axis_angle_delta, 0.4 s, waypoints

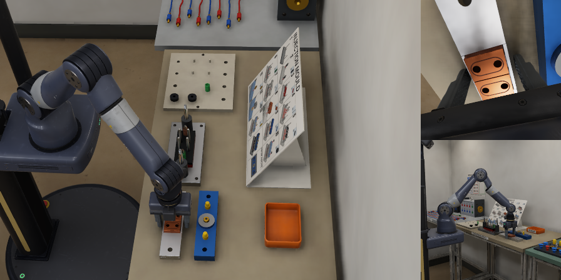R 462 -279 16, -1 0 -100, 100 2 -1, 67. Base. Camera 698 -1220 1523, -8 64 -77, 100 8 -4

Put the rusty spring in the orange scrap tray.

position: 0.0 1.0 10.9
base: 0.0 0.0 0.0
